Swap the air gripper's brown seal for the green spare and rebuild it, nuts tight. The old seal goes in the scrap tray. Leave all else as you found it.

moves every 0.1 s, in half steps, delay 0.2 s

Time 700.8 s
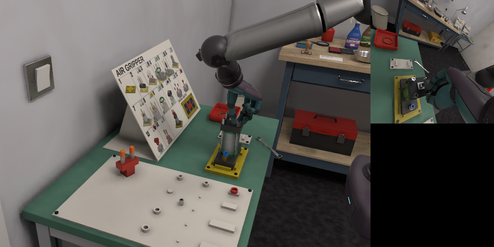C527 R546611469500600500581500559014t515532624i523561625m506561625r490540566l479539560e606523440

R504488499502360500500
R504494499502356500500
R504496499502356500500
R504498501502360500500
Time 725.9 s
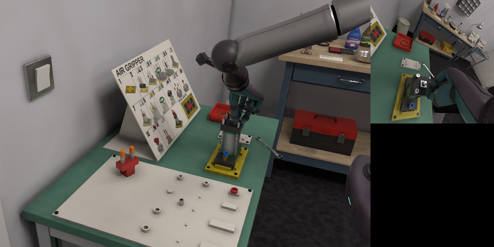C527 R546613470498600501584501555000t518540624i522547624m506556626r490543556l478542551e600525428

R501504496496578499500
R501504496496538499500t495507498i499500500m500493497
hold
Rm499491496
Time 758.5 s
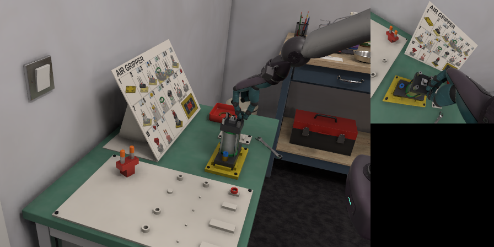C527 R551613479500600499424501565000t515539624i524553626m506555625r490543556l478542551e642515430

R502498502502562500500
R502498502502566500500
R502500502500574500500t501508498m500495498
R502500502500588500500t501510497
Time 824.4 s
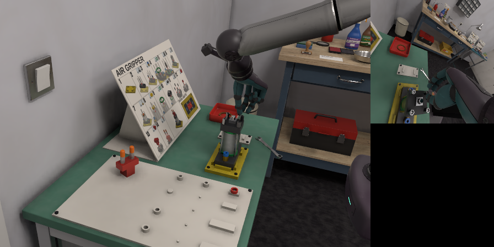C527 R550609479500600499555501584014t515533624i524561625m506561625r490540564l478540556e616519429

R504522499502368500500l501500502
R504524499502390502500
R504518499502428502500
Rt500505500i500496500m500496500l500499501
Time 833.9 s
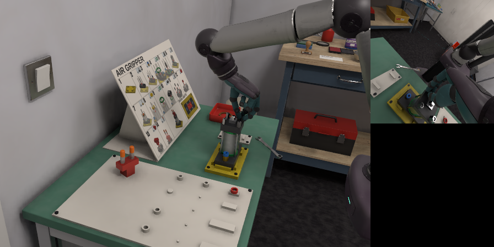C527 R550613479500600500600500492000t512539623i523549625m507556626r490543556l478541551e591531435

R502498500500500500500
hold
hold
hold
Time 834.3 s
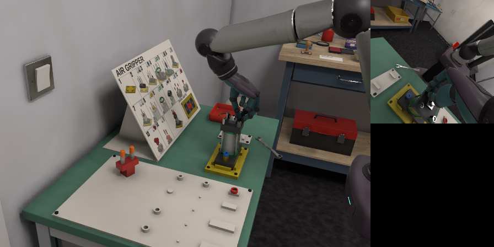C527 R550613479500600500600500491000t512539623i523549625m507557626r490543556l478541551e591531435

Rt506506498i499498499m499493497
Rt502502500i500499500m500498500
Rt500499500i500501500m500501500
Rt500496500i500504500m500503500
Rt500494500i501507500m500505499
Ri500505500
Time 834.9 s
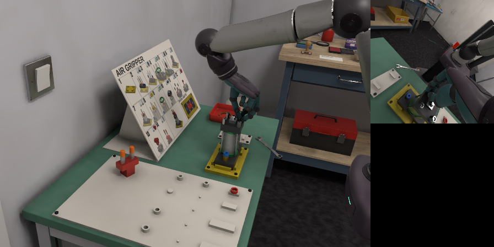C527 R550613480500600500600500492000t511539623i524550625m506558626r490543556l478541551e591531435

Rt501494501i500504501m500502500
Rt501494501
hold
Rt501494502
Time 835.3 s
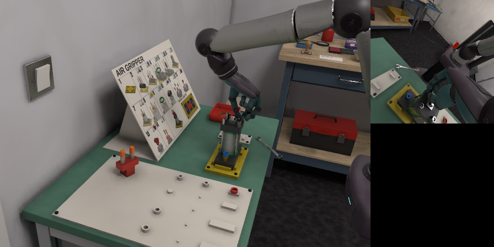C527 R550613479500600500600500492008t512536622i524556625m506562626r490543556l478541551e591531435

Rt501493502i500500499
hold
Rt500492502i500499499
hold
Rt500492502i500499500
R502500500t500491502
R500488500
R500474498t500491502
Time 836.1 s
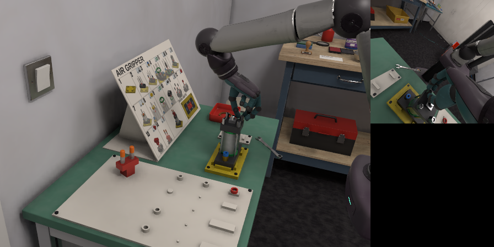C527 R550613479500600500600500492009t512535623i524556625m506562626r490543556l478541551e591531435

R500464498t500492502
R504464499t500502500i500501500
R504474501t500506499i500504500r500499502l500499502
Rt501506500i500505501l501498503
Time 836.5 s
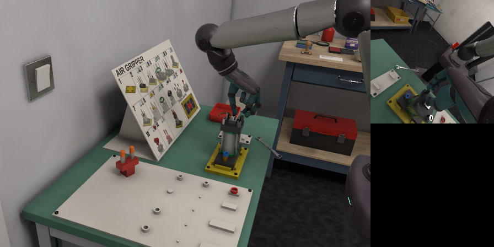C527 R550609479500600500600500492017t513527625i524556624m506562626r490543556l478541551e593530434

Rt502503500r500498506l501498505
Rr500499504
Ri500501500
Rt501499500r500498503l500500502
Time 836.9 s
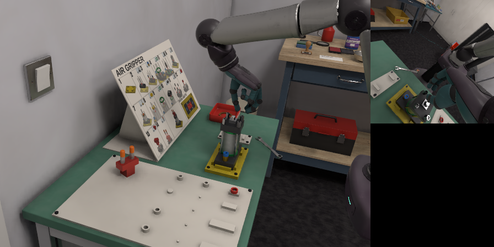C527 R550607479500600500600500492013t514533624i524560625m506562626r490541561l479539556e593530434

Rr500498503
Rr500499503l500500502
hold
Rr500501501l501500502
Rr500501501
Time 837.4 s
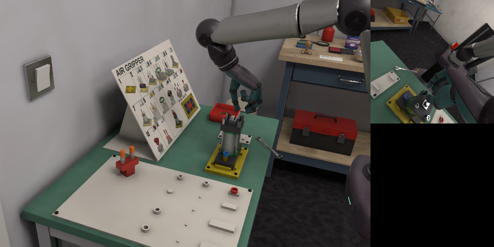C527 R550607479500600500600500492015t515532624i524561625m506562626r490540565l479539559e593530434

Rr500501501
R504498501500496500500
R508498503500488500500r500500501
R514498504500478500500
R522496505500462500500
R529496506500446500500
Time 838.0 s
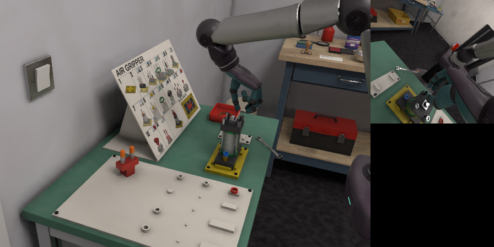C527 R550607479500600500600500497015t515532624i524561625m506562626r490540566l479539560e594529434

R535496507500432502500
R541496507500422500500
R541498507500416500500
R541502507500414500500
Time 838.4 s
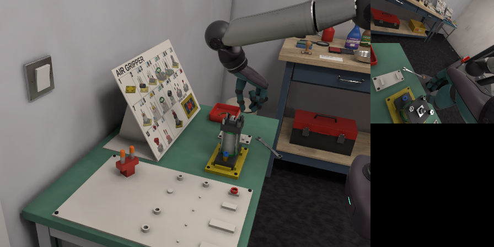C527 R555606480500600500595500530015t515532624i524561625m506562626r490540566l479539560e603524431

R541506507500416500500
R547516508502422500500
R569542511502444500500
R591574514
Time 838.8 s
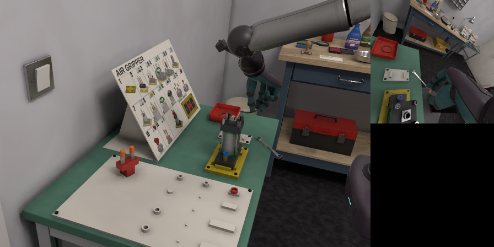C527 R562607481500600500572500569015t515532624i524561625m506562626r490540566l479539560e618518430

R605600516
R607612516
R601610513
R589600511
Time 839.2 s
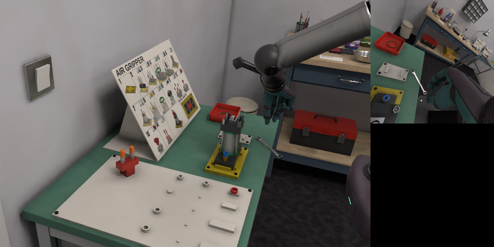C527 R576621484500600500562500579015t515532624i524561625m506562626r490540566l479539560e625516430

R570578507
R552556505
R532532504
R516516502
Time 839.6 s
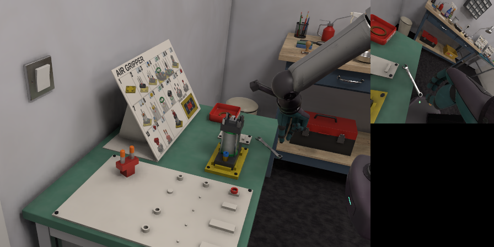C527 R588635485500600500562500579015t515532624i524561625m506562626r490540566l479539560e623517431

hold
hold
hold
hold
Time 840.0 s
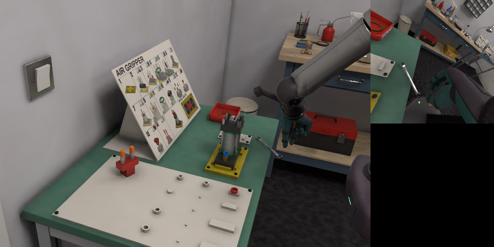C527 R590637485500600500562500578015t515532624i524561625m506562626r490540566l479539560e622517431

hold
Ri500501500
Rt500494501i500508502m500496497
Rt500481502i498523503m499485483
Rt500466501i496535501m499480464
Rt500463498i492535496m500487457
Rt500472496i494523495m501497468
Rt500486497i495510497m501501484
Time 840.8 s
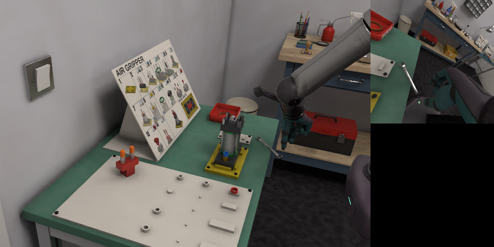C527 R590637485500600500562500578043t515508627i521590628m505543599r490540566l479539560e622517431

Rm500501494
hold
hold
R504502501494500503500t500506501i500489501
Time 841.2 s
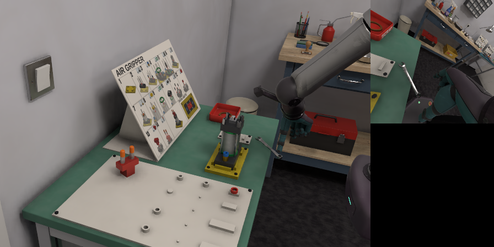C527 R590637485500600500562500578071t515488623i515605624m506543575r490540566l479539560e622517431

R506504501487498506500t500511501i500483501
R510506501478496513500t500515501i500484501
R512508502469494518500t500513500i500487500
R514510504465492522500t500512500i500486500
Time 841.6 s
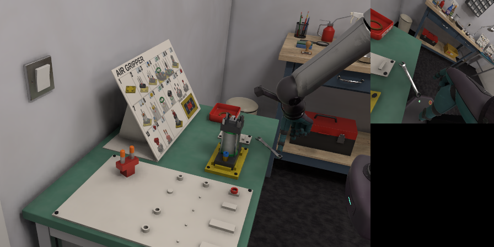C527 R590638485498600496562504579057t515496624i515592625m506544575r490540566l479539560e624517432

R514512504460492525500t500513500i500487500
R512514504460492525500t500513500i500488500
R512514504458492527500t500511500i500489500
R512514504458490527500t500509500i500493500
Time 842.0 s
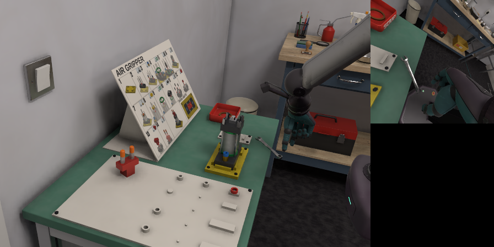C527 R592640484487596476557527578033t515512624i515576625m506544574r490540566l479539560e628516434

R512514504458490527500t500509500
R512514504460490527500t500503500
R512514504460490525500t500502499i500494499m500500499r500500499l500500499
R510516503460490527500t500503500i500497500m501500500r500501500l500499500
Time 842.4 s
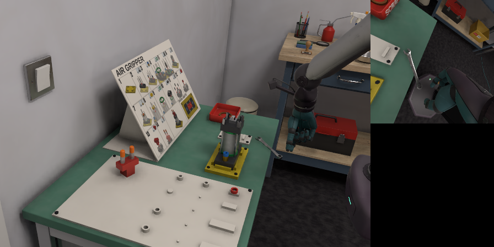C527 R593642484475586454548552571018t515523624i515568625m506544574r490540566l479539560e627517438

R508516503458490527500t500503500l500500499
R508518503458490527500t501508499i501496499m500500498r500500498l500500499
R508518503458490527500t500501500i500499500m499500500r500499500l500501500
R508518503458490527500t500504499i500495499m499500499r500500499
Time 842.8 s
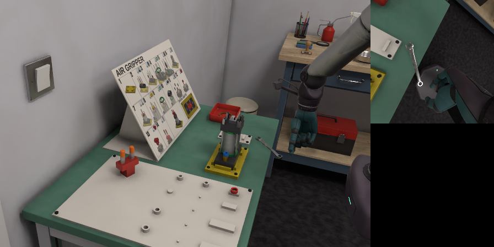C527 R594644483467569435536572559013t515526624i515565625m507543574r490541566l479539559e622519449

R506518503458492527500t499498501i499503501m500500502r500500501
R504520502458494527500t500503500i500498500m500500501
R504524502456498525500t500499501i500503501
R502526502457500523500i500502500
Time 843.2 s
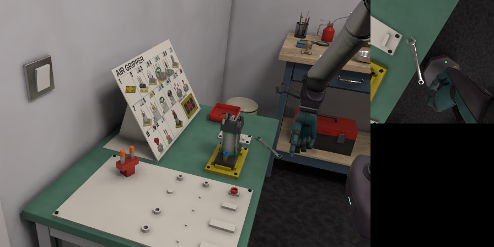C527 R595646483463547420522588542010t515529624i515563625m506543574r490540565l478540559e618525464

R502526502457500523500
R500526502457500521500
R498524502459500519500
R498522502466500516500
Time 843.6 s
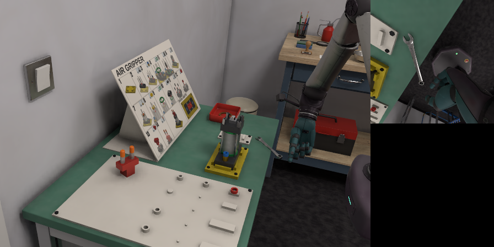C527 R595649483459522412509598520011t515529625i516565625m506543574r490540566l478540559e617535480

R498516500474500513500
hold
hold
hold
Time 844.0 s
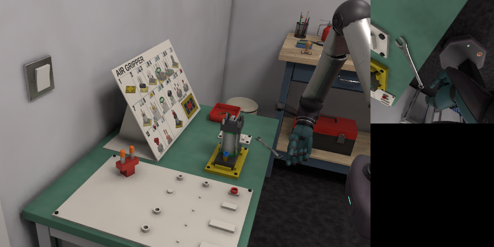C527 R594652484458502409501600502011t515528625i516565625m506543574r490540566l478540559e617544490

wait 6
R500498498
hold
hold
R490500501
R479500505
R473500509
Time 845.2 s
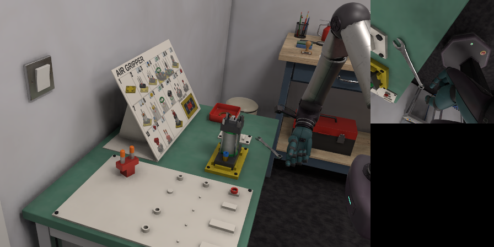C527 R594652484458500409500600500011t515528625i516565625m506543574r490540566l478540559e617544491

R472500511
R474498511
R477498509
R483498506
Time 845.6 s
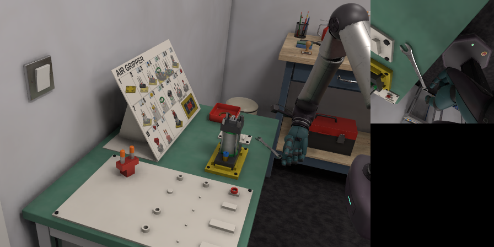C527 R590652485458500409500600500011t515528625i516565625m506543574r490540566l478540559e615545491

R492500503
hold
hold
hold
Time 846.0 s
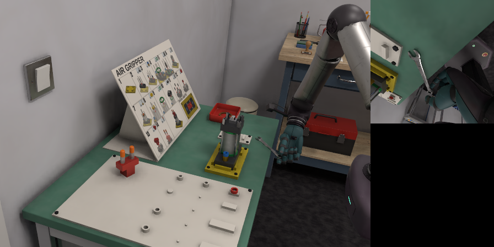C527 R587652486458500409500600500011t515528625i516565625m506543574r490540566l478540559e614546491

Rt500506500i500496500
hold
Rt500506499
Rt500506499i500496500
Rt500505500i500496500
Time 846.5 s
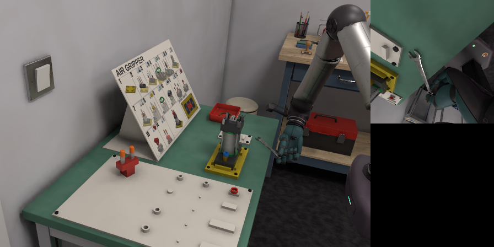C527 R587652486458500409500600500004t515534625i516562625m506543574r490540566l478540559e614546491

Rt500503500i500496500
Rt500503500i501496500
Rt500504500i501496500
Ri501496500
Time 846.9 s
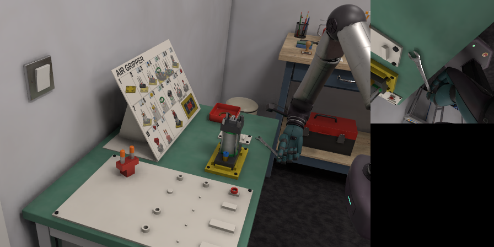C527 R587652486458500409500600500000t515538624i516557625m506543574r490540566l478540559e614546491

Rt500499500i500495500
Rt500503499i500497499
Rt501509497i501492497m500500498r500500498l501500499
Rt501515495i502490495m500500497r500500497l501500497
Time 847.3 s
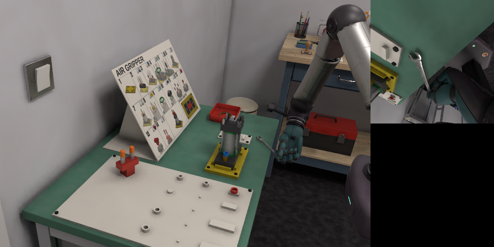C527 R587652487458500409500600500000t515538625i516554626m506543574r490540566l478540559e614546491

Ri502489496m500500497
Rt501514495i502488495m500500497r500500497
Rm500500497r500500497l500500498
Rm500500497l500500498
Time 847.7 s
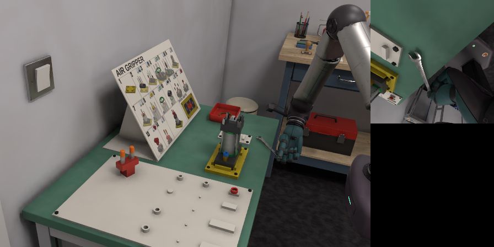C527 R587652486458500409500600500000t515541624i517554625m506543571r490540563l479540557e614546491

Rm500500497r500500497l500501498
hold
Rm500500497r500501497l500501498
hold
R500492498m500500497l500501498
R500482498
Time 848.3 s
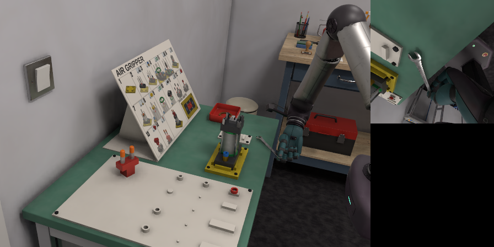C527 R587652486458500409500600500000t515541624i517554625m506544566r490541558l478541553e614546491

R502464498m500501498r500501499l500501498
R502446498
R504428488500494500500
R508414473500482502500t502512496r499501499
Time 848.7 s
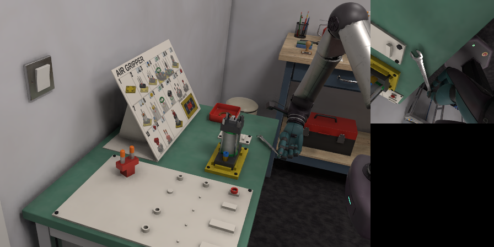C527 R587647487458500409500600500000t515541624i517554625m506545563r490542557l478542551e615543489

R512404455502470502500
R515402443502462502500
R514406439502456502500
R507416444501454504500
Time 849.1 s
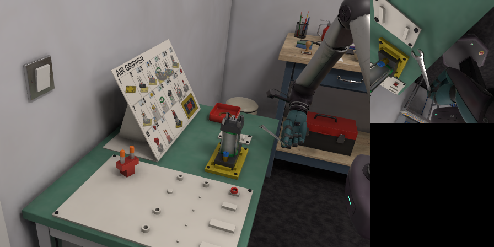C527 R589633481469501405499600501000t516541624i517554625m506545563r490542556l478542551e617533478

R498430453501452504500
R490444464501452504500
R485454474501452504500
R478462481499452504500
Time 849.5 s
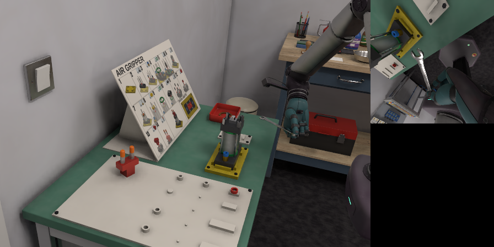C527 R590621473495501400497600502000t516541624i517554625m506545563r490542556l478542551e618527469

R472466484500452502500
R467468488500452502500
R467474488502456502500
R471484490499464504500
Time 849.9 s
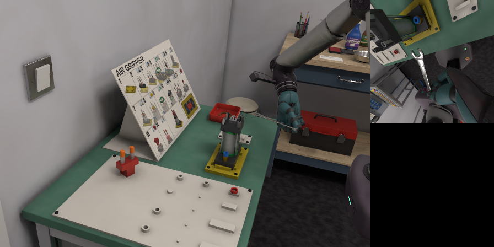C527 R587616470521502402496600501000t516541624i517554625m506545563r490542556l478542551e615527466

R479502493500474502500
R488520496
R496526498
R500520498
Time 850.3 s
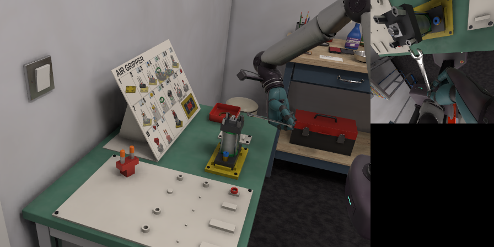C527 R583615469537502407495600500000t516541624i517554625m506545563r490542556l478542551e611529466

hold
hold
hold
hold
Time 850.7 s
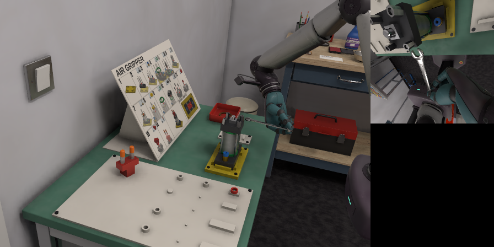C527 R583618469538502407495600500000t516541624i517554625m506545563r490542556l478542551e610530468

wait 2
R500498500506498501500
R500498500512496500500
R498496500516494500500
R496496499514494500500
R490498501510496499500
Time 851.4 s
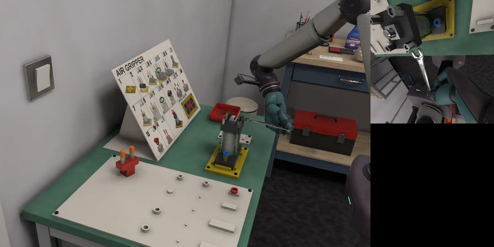C527 R583618469539505408495600504000t516541624i517554625m506545563r490542556l478542551e610529466

R486498502
R484498502
R484498502
R488498500
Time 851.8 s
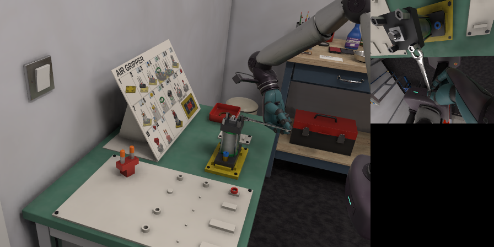C527 R581618470541510409495599509000t516541624i517554625m506545563r490542556l478542551e610529465

hold
hold
R500500498
hold
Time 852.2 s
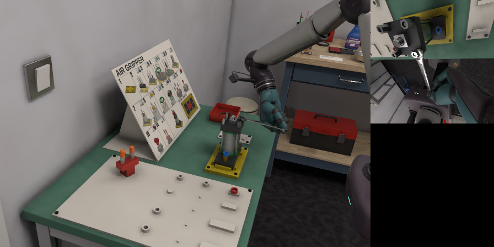C527 R579618470541510409495599509000t516541624i517554625m506545563r490542556l478542551e609529465

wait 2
R501504494499506506500
R500508488501514510500
R497512479502522514500
R493512473502530514500
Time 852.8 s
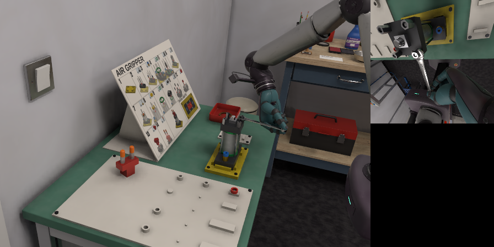C527 R579618469538511408493599509000t516541624i517554625m506545563r490542556l478542551e609529465

R490510466503536510500
R488506464501540506500
R486502464502540502500
R485500464500540502500
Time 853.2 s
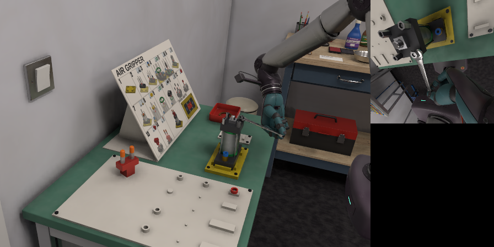C527 R577620464521514403489599512000t515541624i517554625m506545563r490542556l478542551e614526462

R482498465500540500500
R480498467500538500500
R481498471500534500500
R485498476500528500500
